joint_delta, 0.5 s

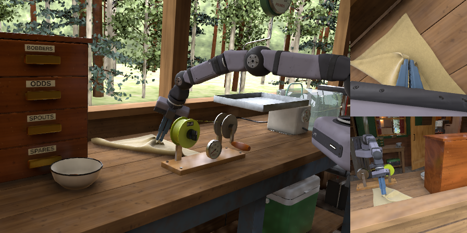R joints 38 77 36 -4 40 55, 609 -450 43, 32 -31 -90, -95 -4 -32, 4. Torso joints 889. Camera 484 834 398, 5 -98 -20, -100 -7 6

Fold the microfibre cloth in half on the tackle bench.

R513490476510701657501
